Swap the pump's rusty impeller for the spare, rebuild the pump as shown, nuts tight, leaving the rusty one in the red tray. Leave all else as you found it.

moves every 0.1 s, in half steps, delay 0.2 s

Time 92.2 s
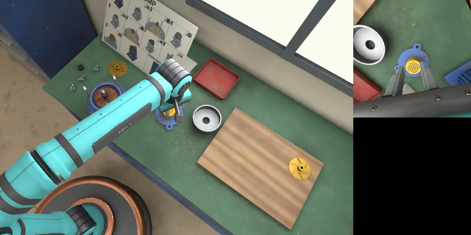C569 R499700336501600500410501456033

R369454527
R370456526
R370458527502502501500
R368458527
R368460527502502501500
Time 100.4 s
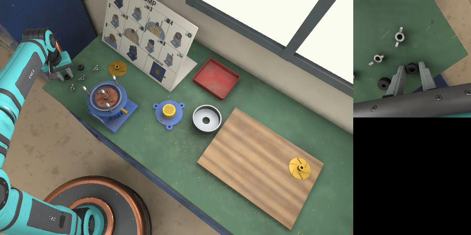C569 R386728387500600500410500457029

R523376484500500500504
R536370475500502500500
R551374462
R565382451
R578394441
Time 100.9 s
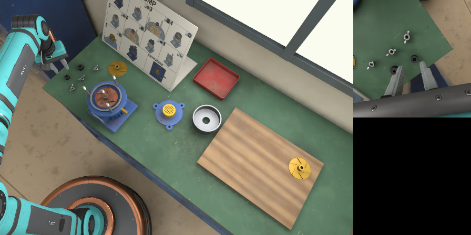C569 R390707384500600500409500458033

R589406436
R596420430
R602434426500502500500
R609444422
R612456419
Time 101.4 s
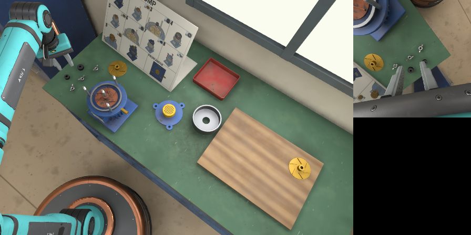C569 R406687373500600500409500458033

R614466418
R615478416
R608490421
R594502433499502497500
R568508452
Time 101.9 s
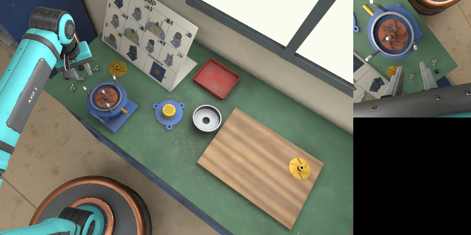C569 R429680357499600501409500459033

R539508472
hold
hold
hold
hold
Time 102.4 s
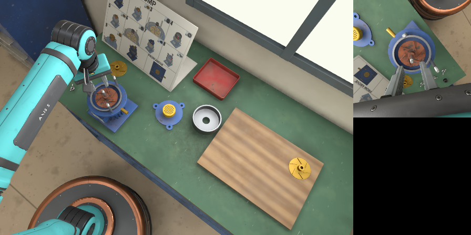C569 R439681349500600500408500460033

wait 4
R499500497
hold
hold
hold
R498524499
R501550498
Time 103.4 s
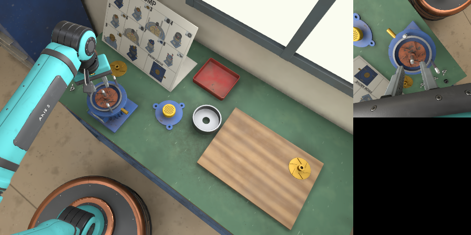C569 R440681349500600500408500460033

R501572498
R501578498
R499570497
R499558497
R499538497
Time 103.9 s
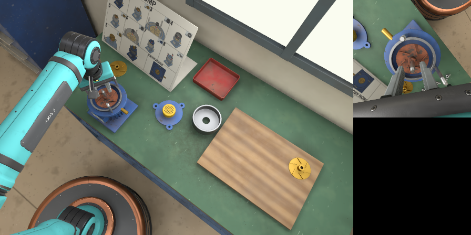C569 R440694349500600500408500460033

R499520497
hold
hold
hold
R498498499500500500467
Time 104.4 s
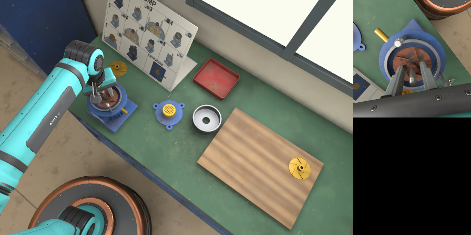C569 R440699349500600500408500460033

hold
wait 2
R501488498
R501468498
R501442498
R499420497
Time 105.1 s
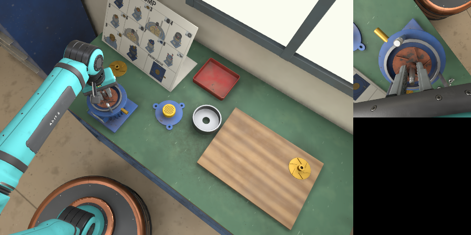C569 R439699349500600500408500460021

R499408497
R499402497
R501416498
R500444500
hold
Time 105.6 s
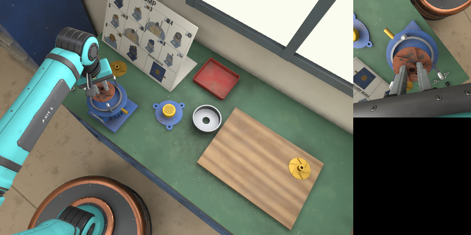C569 R440683349500600500409500460021

hold
hold
R499496497
R502496495
R524490480500504500500
R553486464500508500500
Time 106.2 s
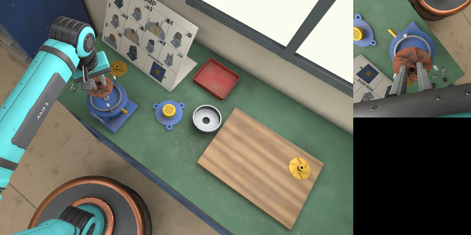C569 R440678349500600500408500460021

R584484447500512500500
R607486441500514500500
R621490441500516500500
R629492446500518500500
R635494454499518497500
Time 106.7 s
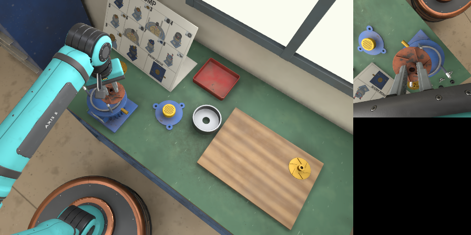C569 R453676342500600500406500466021

R638496463499518497500
R641498473499516498500
R641502484499516498500
R642504500500516498500
R641506513500518500500
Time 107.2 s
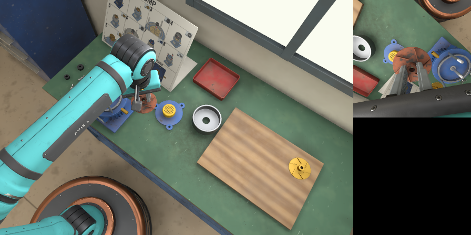C569 R483675334500600500402500478021

R637510527500518500500
R635514540498516500500
R628518553
R623520566500506498500
R612526577
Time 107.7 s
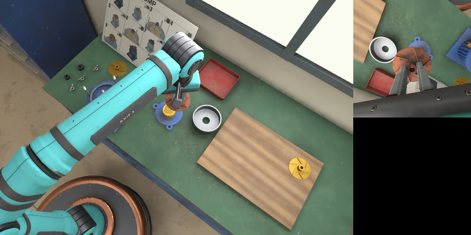C569 R508677338499600500401499489021

R606530585
R595536594
R587540599
R576548604
R568556605
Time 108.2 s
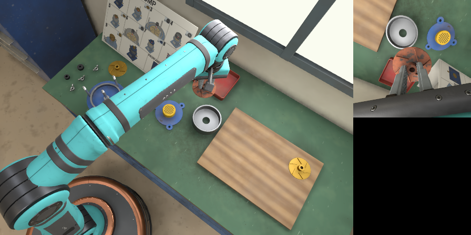C569 R530684355499600500400499490021

R558566604
R551576601
R539590592
R531600579
R519598556
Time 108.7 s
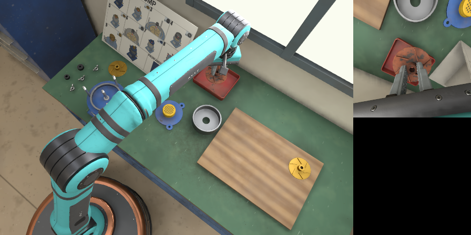C569 R544697376500600500400500490021

R509586535
R502558516
hold
hold
hold
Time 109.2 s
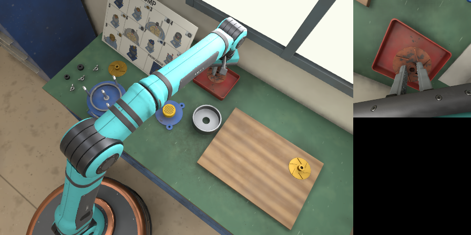C569 R547715385500600500400500490021

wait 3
R496494498
hold
R496494500
hold
hold
R498524498
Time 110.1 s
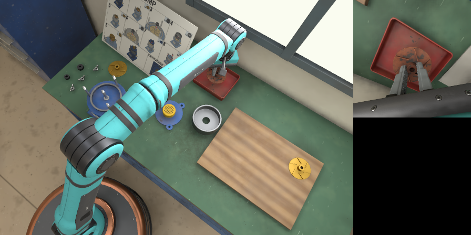C569 R547715386500600500400500490021

R496548498
R498562498
R498556500
R498534500
hold
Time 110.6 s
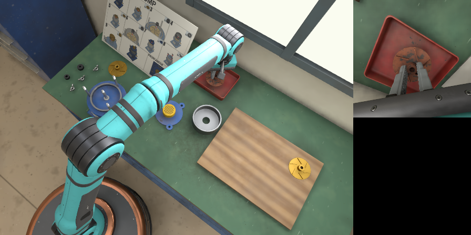C569 R547724386500600500400500490021

hold
hold
R498498498500500500515
R498496498500500500510
hold
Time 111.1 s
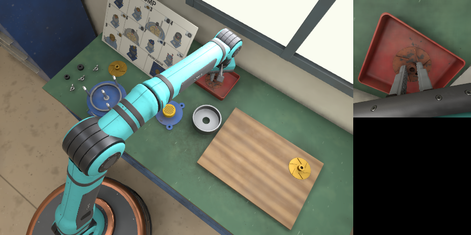C569 R547726386500600500400500490031

hold
R498492500
R498470500
R501446494
R521436468
R544444436500498500500
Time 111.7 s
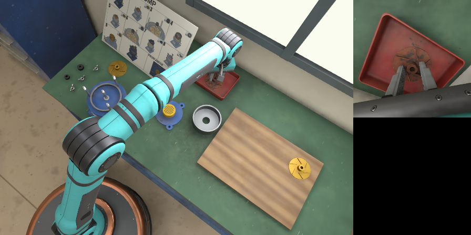C569 R547724386500600500400500490031

R569462408500496500500
R581478394500496500505
R586488386500494500500
R587492385
R588494384498494498497
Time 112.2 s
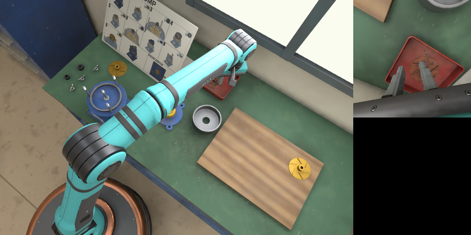C569 R557716374499600501401500489032

R588494384
R589496383498496498500
R587496383500496500500
R588496384500496500500
R587496384500494500500
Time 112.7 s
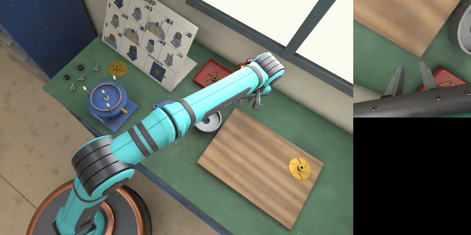C569 R576715348500600500401500485033

R587498384
R587498383498496498500
R588500384498496498500
R588500384498496498500
R589502384498494500500
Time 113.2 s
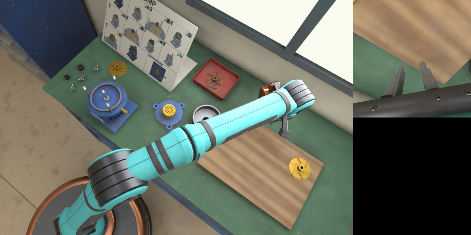C569 R593715328499600501402500482033

R588502385
R586506385500494500500
R585508387
R575510398500496498500
R562514416
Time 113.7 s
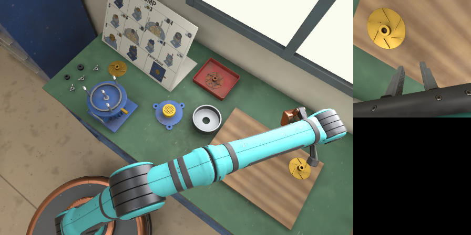C569 R611716305500600500402500479033

R537510445498498500500
hold
hold
hold
hold
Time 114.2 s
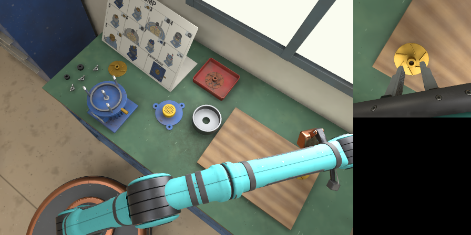C569 R623719289500600500403500477033

R499518498
R499534498
R499534498
R499522498
hold
hold
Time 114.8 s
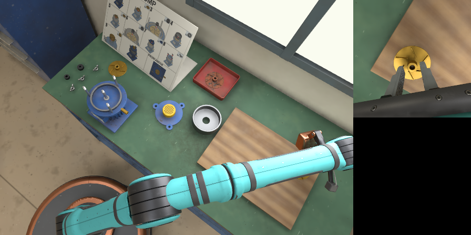C569 R623724289500600500403500477033

hold
R498496500500500498467
hold
hold
R496496499500500500500
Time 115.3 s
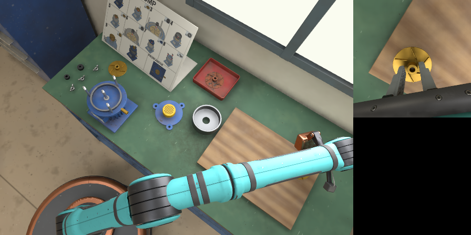C569 R623725289500600500403500477021

R496492499
R498482500
R499466498
R499450498
R497450497
R496464499
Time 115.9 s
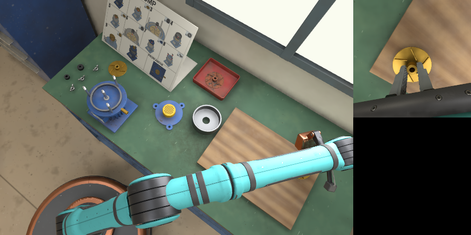C569 R623722289500600500403500477022

hold
hold
hold
hold
R489464502
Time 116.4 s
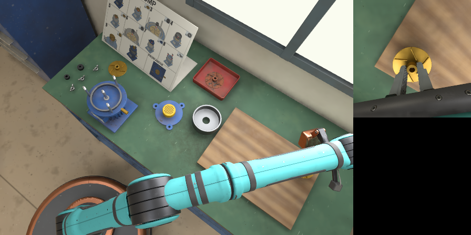C569 R623717289500600500403500477022

R476432505
R449404515
R423398523
R400406532500498500500
R384418536
R375432540
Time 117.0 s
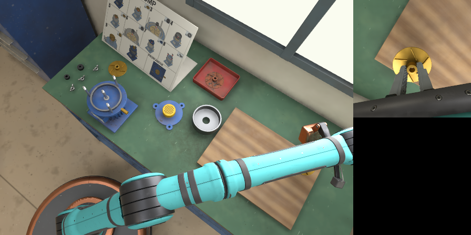C569 R615704291500600500403500477022

R369442540
R366450541
R364456542
R362460542
R361464544502498500500
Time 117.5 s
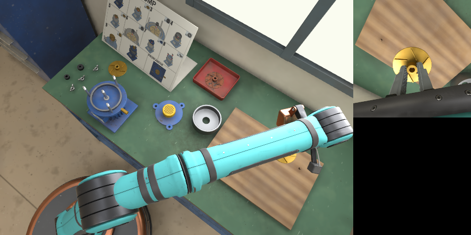C569 R593692299500600500403500476022

R359468543
R359470543
R359474544
R359476544
R360478544
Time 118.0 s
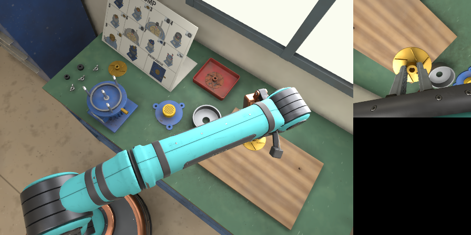C569 R562685309500600500403500475022

R360480544
R359482544
R358482544500498500500
R358484544
R358484544
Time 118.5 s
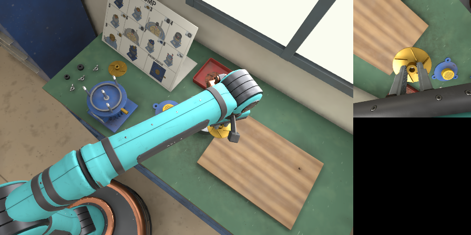C569 R534682318500600500403500475022

R358486543
R358488543
R360490545
R360490545501498502500
R360490545
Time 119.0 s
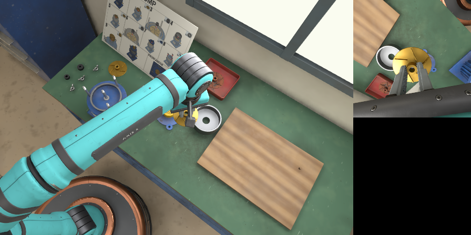C569 R506680327501600500403501474022

R358490544
R357490546
R359492546
R359494546
R359494546
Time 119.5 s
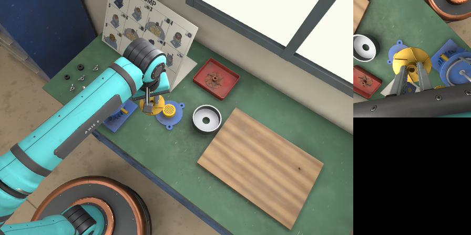C569 R481679335501600500404500473022

R357494543
R361494544
R375496540
R397496534501498502500
R432496521
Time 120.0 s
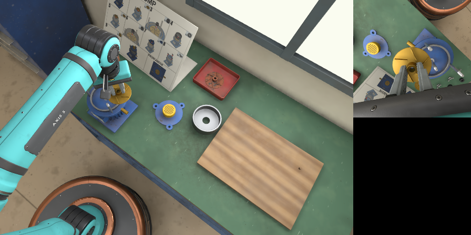C569 R450678345501600500404501473022

hold
R487496502500500500500
hold
hold
hold
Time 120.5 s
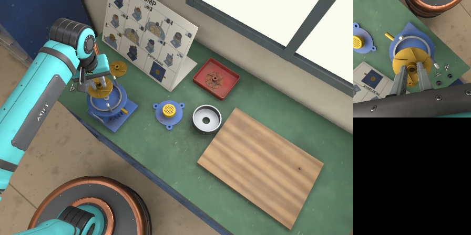C569 R439678349500600500404500472022

R500512500
R500528500
R500536500
R501536498
R501536498
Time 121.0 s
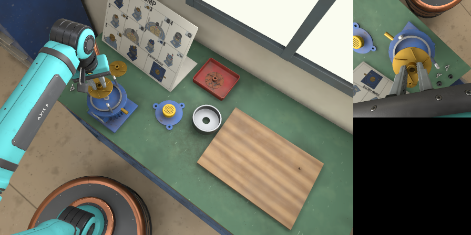C569 R439680349500600500404500473022

R499542498
R499552498
R498558499
R499560498
R499552498
